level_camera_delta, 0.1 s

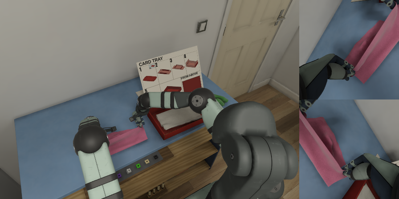R -50 833 638, 19 94 -28, -54 34 77, 0, tips 12 37 104, 19 42 106, 2 42 105, -11 38 102. L -235 841 531, 13 94 -31, 33 -34 -88, 0, tips 13 -40 104, 21 -44 106, 3 -41 106, -11 -38 102. Base. Camera 911, 0 71 71, 100 0 0

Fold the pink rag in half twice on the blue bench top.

R501490499501499501500t503520491i496486494m502494497r500501500 L500491499501500501500t502482491i495516493m501507496r500500500 B500500500
